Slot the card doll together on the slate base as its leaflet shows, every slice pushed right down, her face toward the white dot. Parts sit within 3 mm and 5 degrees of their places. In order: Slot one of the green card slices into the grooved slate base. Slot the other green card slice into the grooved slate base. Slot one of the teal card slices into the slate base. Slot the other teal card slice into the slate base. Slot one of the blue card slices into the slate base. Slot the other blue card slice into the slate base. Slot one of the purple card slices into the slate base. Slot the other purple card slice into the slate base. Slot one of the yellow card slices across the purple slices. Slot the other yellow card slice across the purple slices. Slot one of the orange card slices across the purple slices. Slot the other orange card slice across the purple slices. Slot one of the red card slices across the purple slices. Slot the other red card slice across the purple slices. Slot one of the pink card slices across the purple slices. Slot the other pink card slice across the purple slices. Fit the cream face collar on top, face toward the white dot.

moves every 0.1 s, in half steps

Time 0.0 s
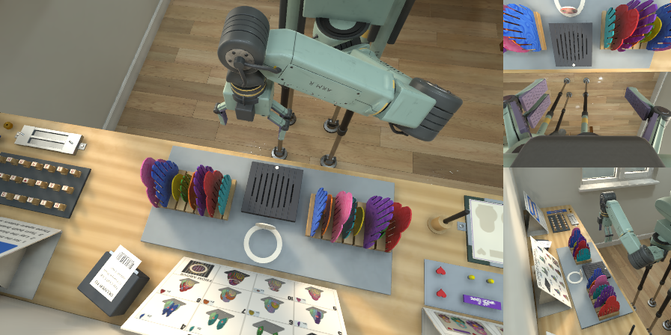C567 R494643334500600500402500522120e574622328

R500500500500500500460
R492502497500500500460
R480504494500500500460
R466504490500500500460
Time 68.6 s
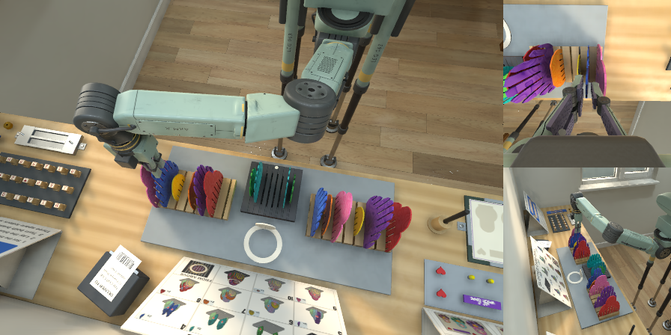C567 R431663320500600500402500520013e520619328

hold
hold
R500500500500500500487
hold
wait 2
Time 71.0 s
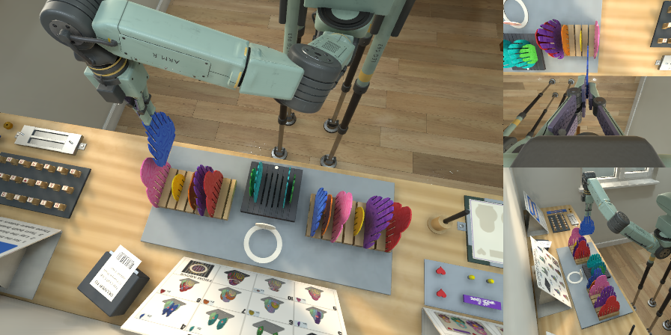C567 R436631340500600499402500520002e519606336

R529452537
R544458528
R559472511
R569488499
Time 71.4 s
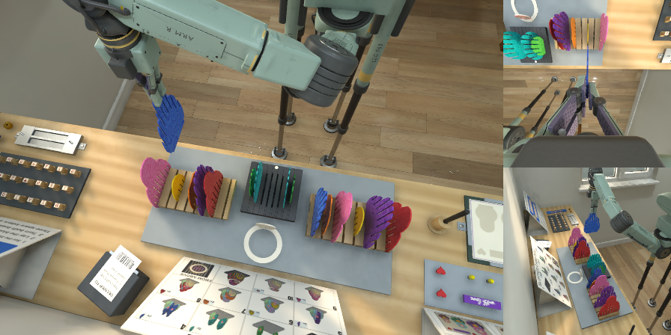C567 R445624345500600499402500520002e525602337

R574498488
R573500485
R573500482
R575500483
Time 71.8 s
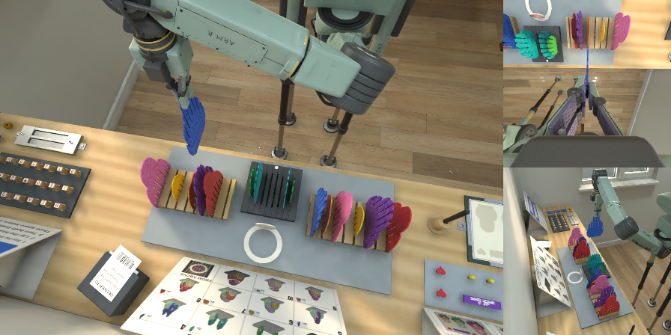C567 R460624342500600499402500520002e539603333

R576500482
R572500480
R571500479
R570500476e567506500
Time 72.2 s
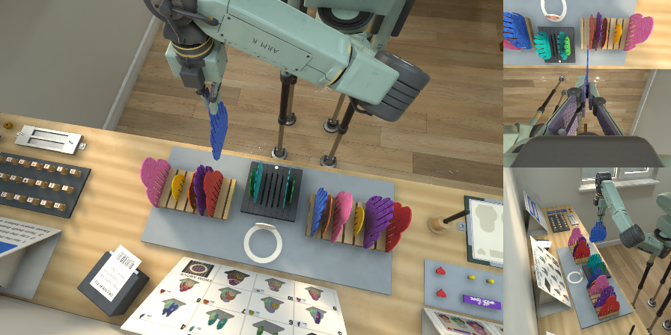C567 R475624338500600500402500520002e553605330

R571500474e571500507
R570498471e571498512
R570498469e570498513
R568500467e566500516
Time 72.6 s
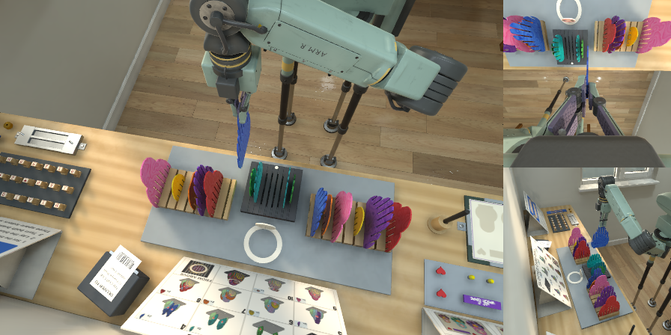C567 R490623332500600500402500520002e568605332

R565502468e562502518
R559508467e556506517
R537528464e540516504
R512548463e521526490
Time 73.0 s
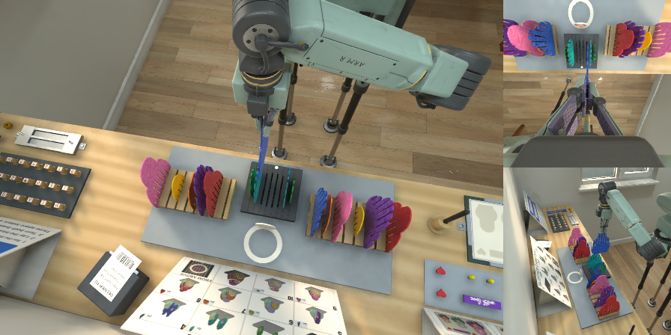C567 R500627325500600500402500520002e579607335

R498562463e509532482
R493568467e511524490
R494568475e515520495
R498570485e519524493
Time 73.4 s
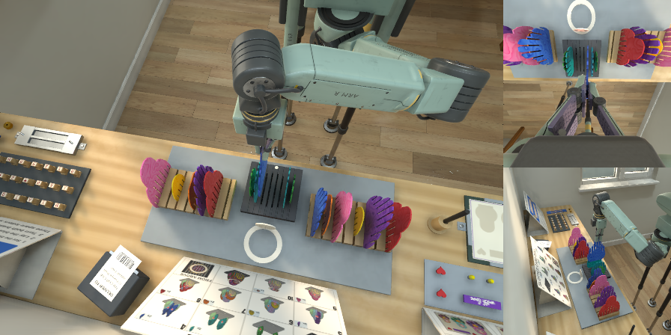C567 R499639320501600500402501520002e581612332

R500572493e518532490
R500570500e516532489
R499558502e513528491
R500540500e509518494
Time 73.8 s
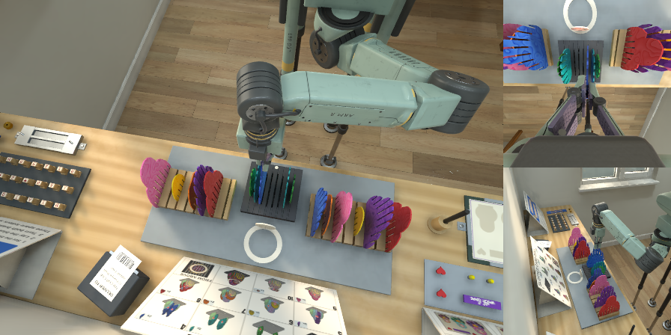C567 R499655319500600500402500520002e584618330

R500520500
R500506500
hold
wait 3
R500502500
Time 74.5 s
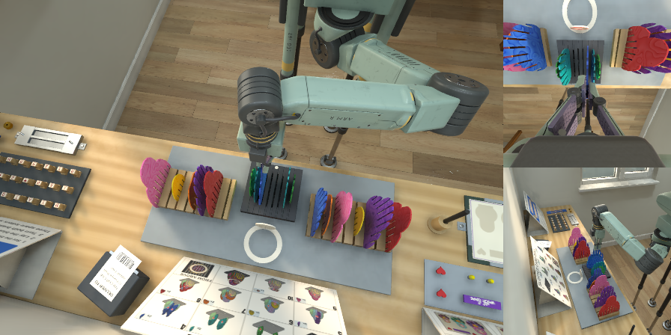C567 R499656319500600500402500520002e585620330

R500504500
R498506499
R498506499498502499500
R498506499
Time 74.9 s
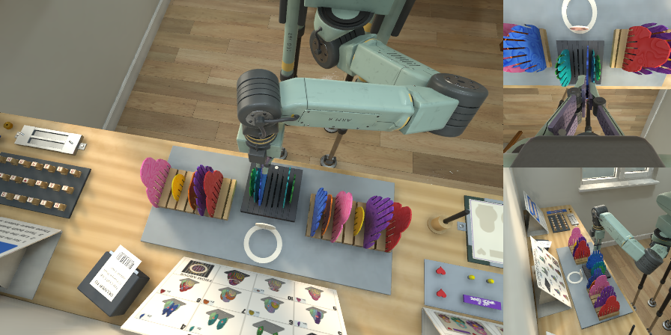C567 R499657319501600499402501521002e585620330

R500506500
R500506500
R500508500
R500508500
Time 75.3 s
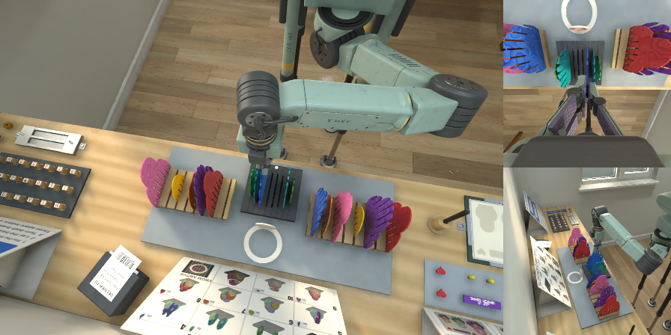C567 R498659319501600499402501521002e585621329

R500508500
R500508500
R500508500
R500508500
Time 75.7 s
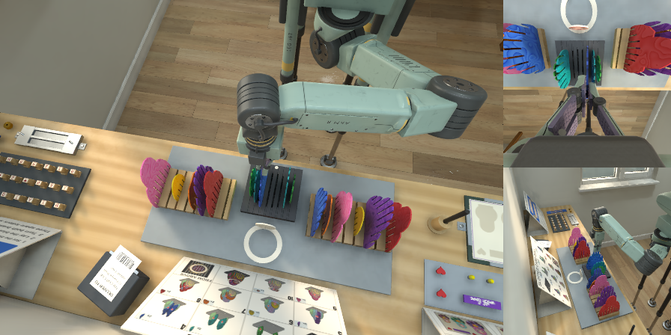C567 R498660319501600499402501521002e585621329

R500508500
R500506500
R500508500
hold
R500510500
hold
R500500500
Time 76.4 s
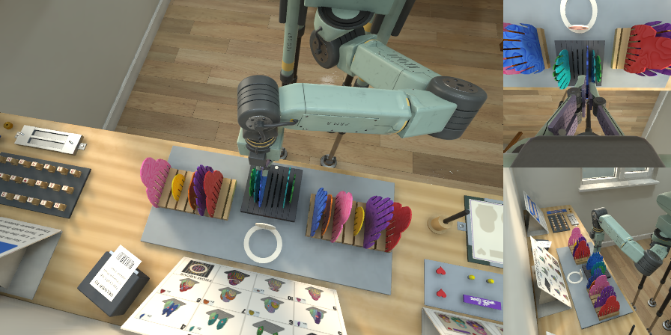C567 R498661319501600499402501521002e585622329

hold
hold
hold
hold
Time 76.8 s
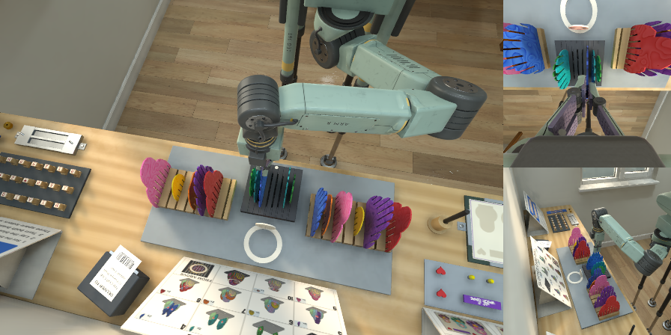C567 R498661319501600499402501521002e585622329

hold
R500500500500500500514
R500500500500500500510
hold
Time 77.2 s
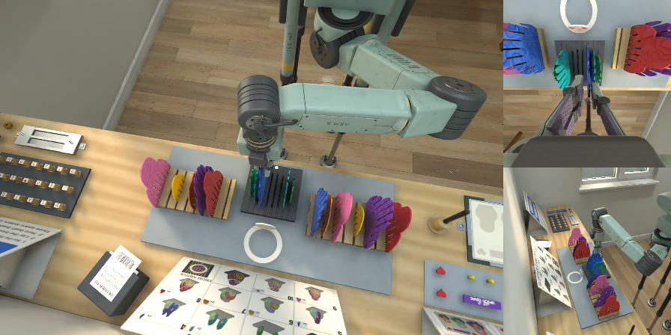C567 R498661319501600499402501521016e585622329

hold
hold
hold
R498498499
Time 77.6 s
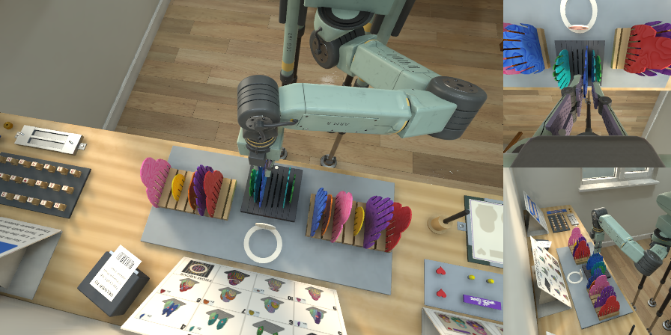C567 R498661319501600499402501521016e585622329

R500486500
R500470500
R504452498
R508442495
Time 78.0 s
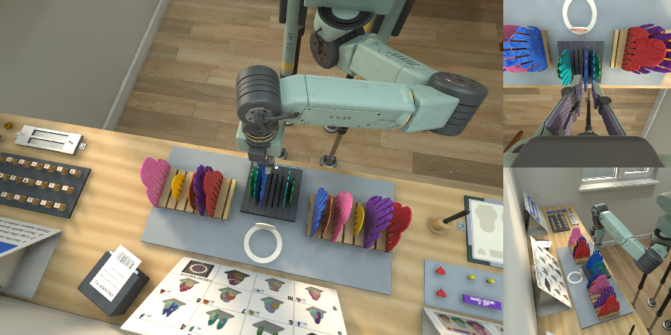C567 R499654318500600499402501521016e584619330

R526456486
R546478472
R560496465
R560502465
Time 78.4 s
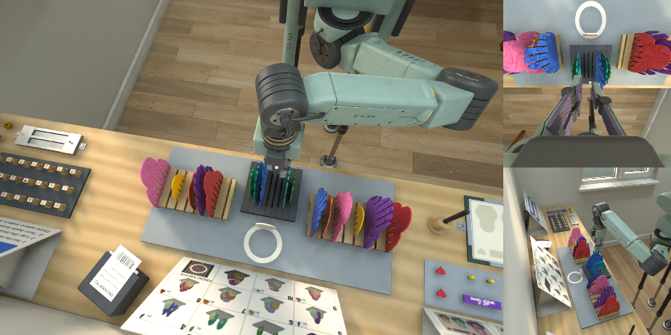C567 R508649313500600499402500521016e589619332

R560504465500500500500
R560504465e545502526
R560504465e543484537
R559502467500500500500e538488534
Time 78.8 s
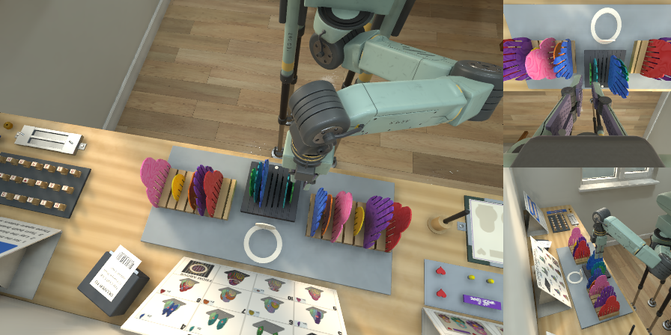C567 R519650307500600499402500521016e598620337

R559504467
R560504465
R549504472
R533502481e516494515
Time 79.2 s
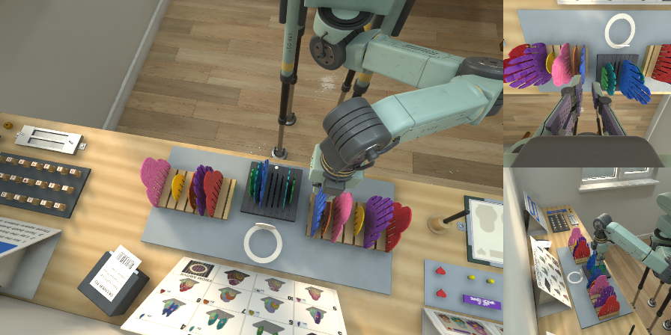C567 R532651300499600500402499521016e605623341

R516500489e509486515
R508498495
hold
R500500500
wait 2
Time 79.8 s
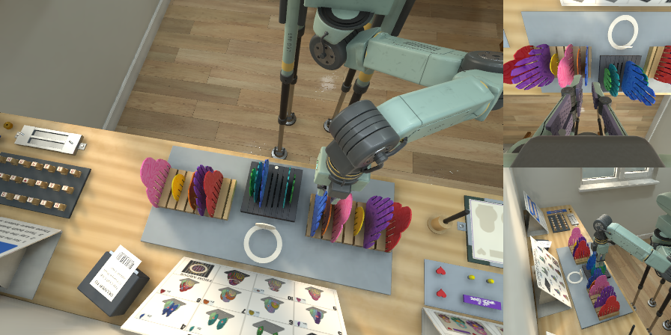C567 R533651299500600500402500521016e606621343

R500508500500500500497
R500514500
R500524500
R501528498
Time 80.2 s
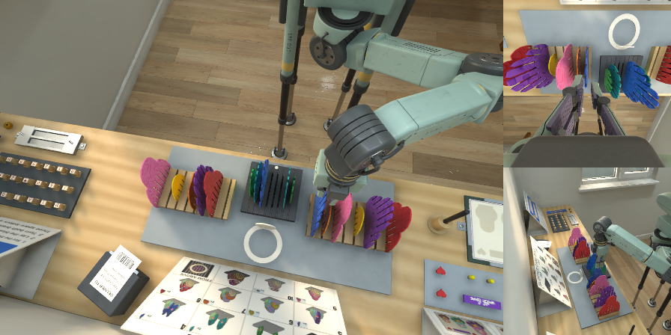C567 R533654299500600500402500521013e606622343

R501530498
R503528499
R502530501
R500530500
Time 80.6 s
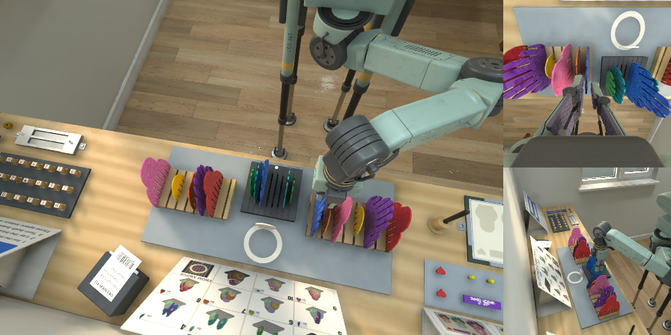C567 R534660299500600500402500521013e608625343

R500524500
R500516500
hold
hold
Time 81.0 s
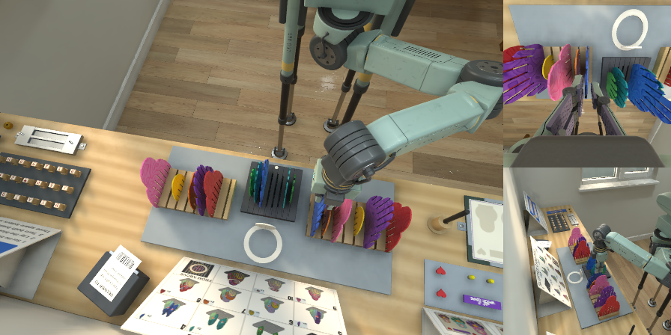C567 R533663299500600499402500521013e609627342

R500500500
hold
hold
R500500500500500500487
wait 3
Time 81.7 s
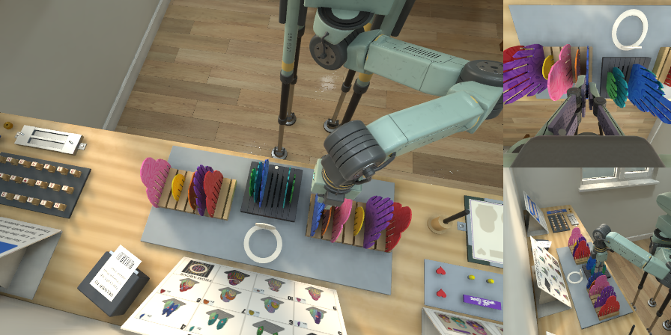C567 R533663299500600499402500521003e609627342

hold
hold
hold
hold
R500486500
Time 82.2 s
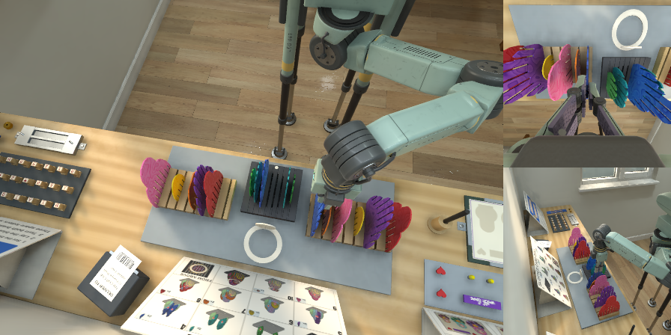C567 R533663299500600500402500521002e609627342

R500468500
R499450502
R499440502
R500436504
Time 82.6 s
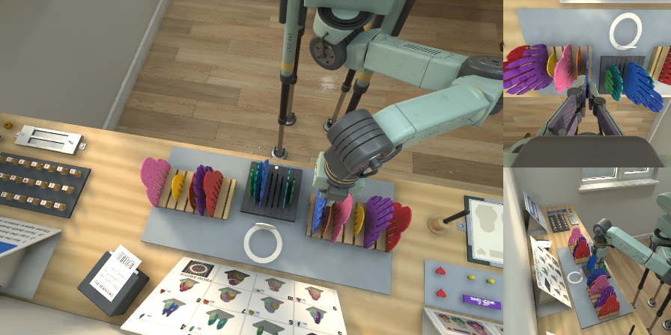C567 R533654299500600500402500521002e607623343

R497434508
R498434511
R495434511e483460508
R494436513
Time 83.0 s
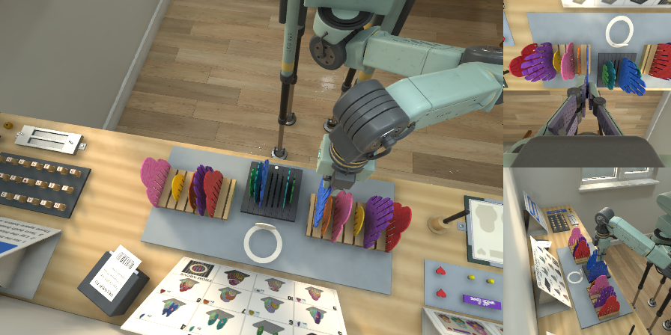C567 R533641301500600500402500521002e604616344

R493436515
R493438515
R490440515
R476454523e476466508
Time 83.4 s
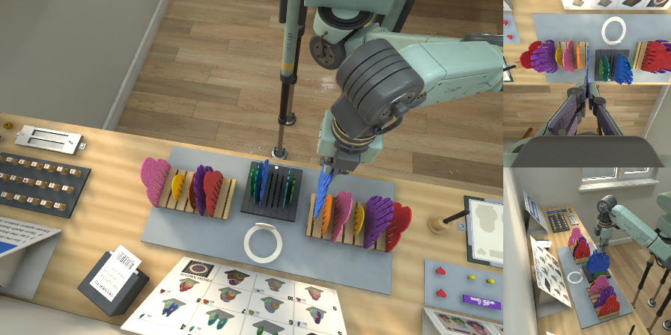C567 R531628304500600499402500521002e600609345

R460470529
R449486532
R442494532
R443498530
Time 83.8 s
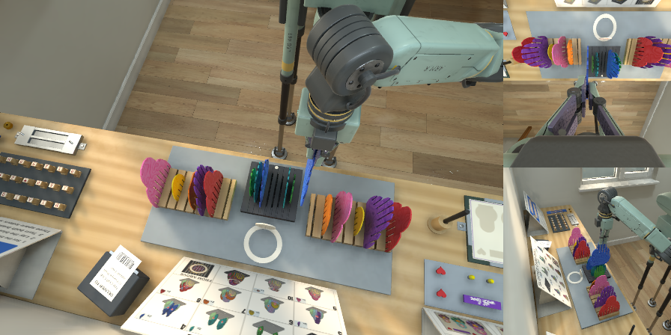C567 R522624310500600499402500521002e594604345

R442500532
R447508531
R458522525e483508482
R477542514e497532472
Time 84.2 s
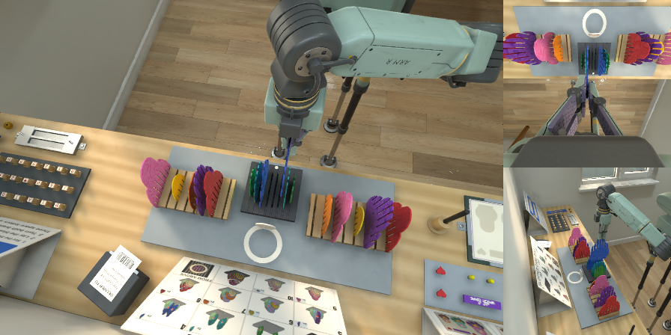C567 R512625315500600499402501521002e588603343

R492558505e510540473
R501566498
R503566499
R500566500
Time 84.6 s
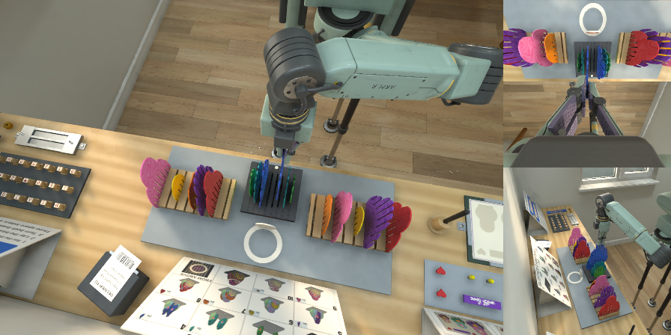C567 R510638316500600499402500521002e591610338

R500566500
R501564498
R501562498
R500550500
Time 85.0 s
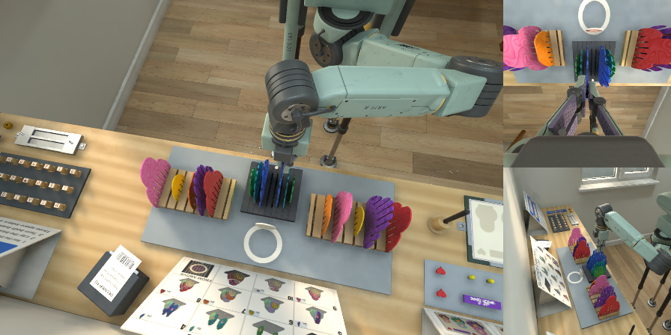C567 R510652316500600499402500521002e594617336

R501536503
R502516501
hold
R500500500
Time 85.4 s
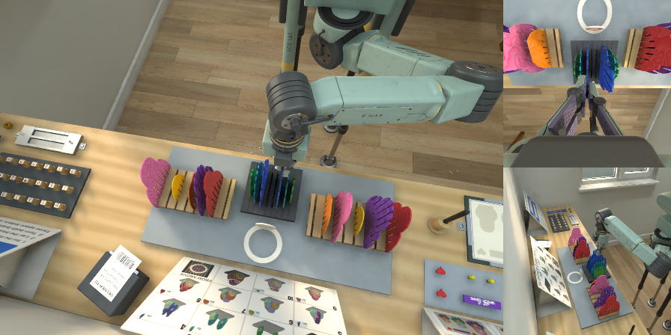C567 R510657316500600499402500521002e596619336

hold
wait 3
R501502498
R501504498500498500500
R500506500
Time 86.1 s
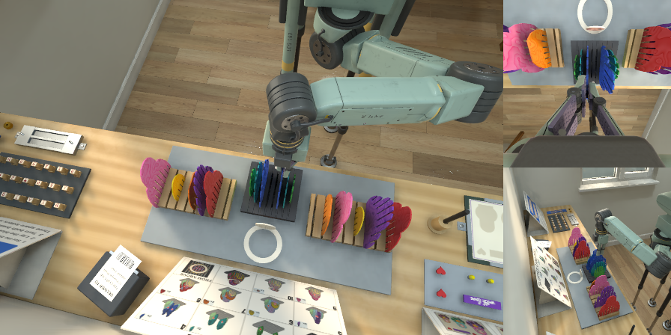C567 R510657316500600500402500520002e596619336

R500508500e499494502
R500508500e499496502
R500506500
R500506500500500500500
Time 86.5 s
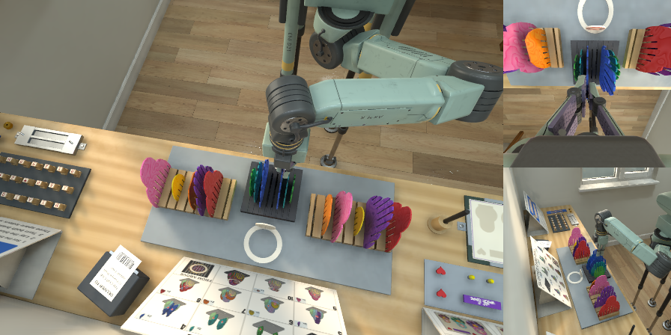C567 R510658316500600500402500520002e596619336

R500506500
R500508500
R500508500
R500506500
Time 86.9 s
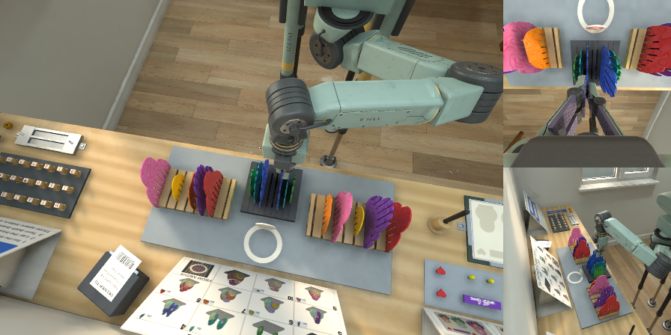C567 R510660316500600499402500520002e596620336

R500506500
R500506500
R500508500
R500506500
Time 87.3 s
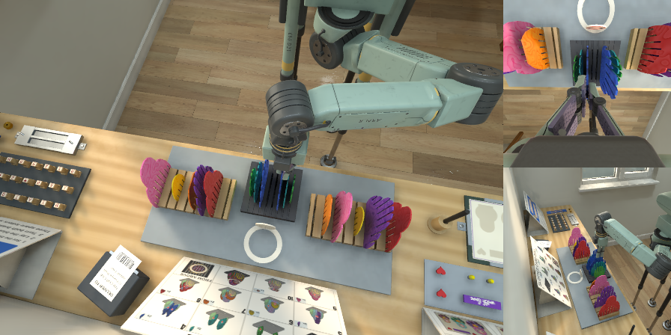C567 R510661316500600499402500520002e596620336

R500506500
R498508499
hold
hold
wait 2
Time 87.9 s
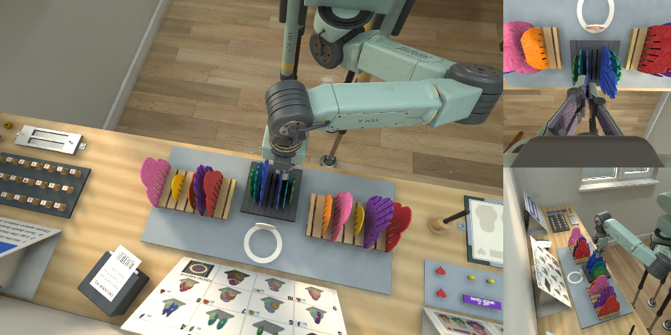C567 R510661316500600499402500520002e596620335

R501506498500500500514
R501504498500500500510
R500500500
R501494503
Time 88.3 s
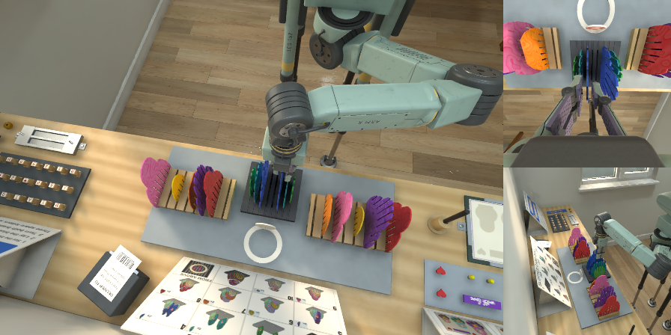C567 R510662316500600500402500520015e596621335

R502480501
R501464498
R507446497
R516438494
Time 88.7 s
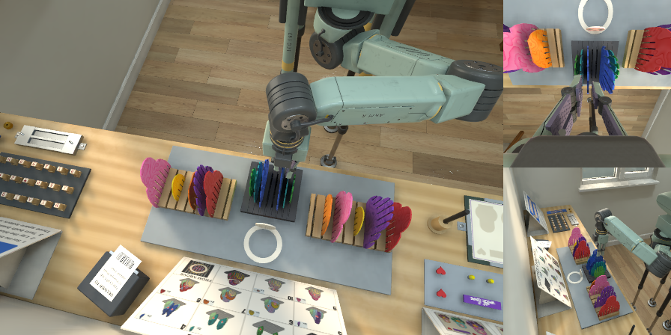C567 R511655316500600499402500520016e595618336

R538458484
R559482474
R570496469
R574498466e542516527
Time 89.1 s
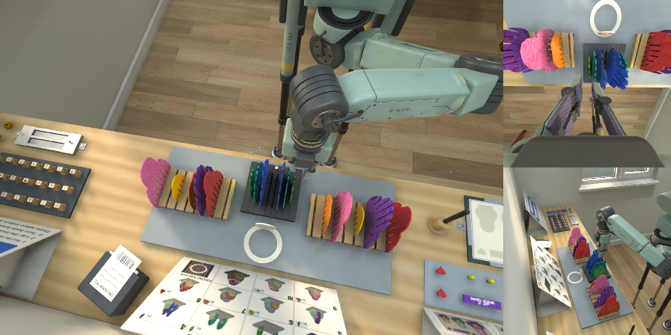C567 R521649312500600499402500520016e601619340

R575500467e541514529
R576500470e542500538
R573500471e539488544
R574502469e535494539
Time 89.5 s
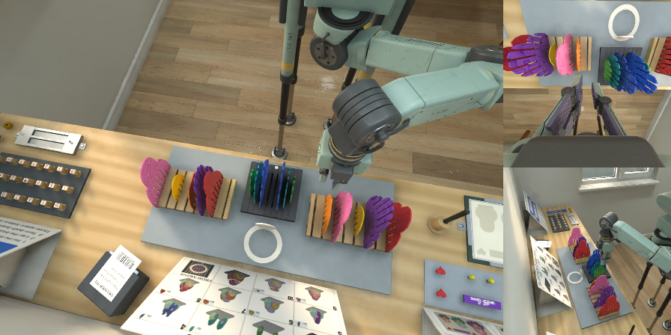C567 R537649305500600500402500520016e610620348

R573500468e529508528
R574500466
R573498468e523506524
R574498469e521486535
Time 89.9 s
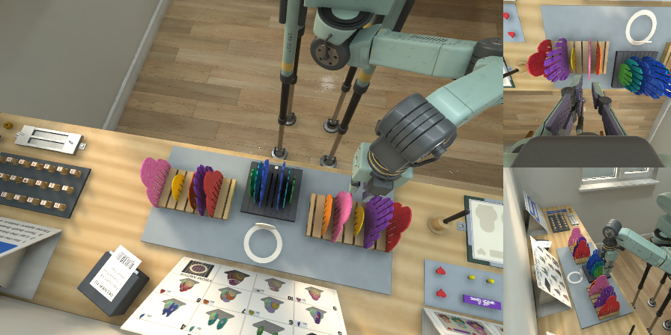C567 R551649299500600500402500520016e616622353

R574498469e517484532
R570498469500500500500e515498521
R557500474
R538500484
